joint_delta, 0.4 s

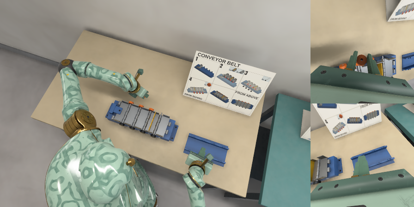R joints 43 37 -46 131 58 -92 -118, 483 -93 172, 66 40 -64, 51 -86 0, 0. L joints 40 81 -41 135 91 -88 -82, 397 329 138, 36 -6 -93, 30 -94 18, 28. Torso joints 350. Base. Camera 195 -130 1219, 19 32 -93, 86 -52 0

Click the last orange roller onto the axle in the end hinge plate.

R454466422549482547404500 L622257429350610298711472 B500500500
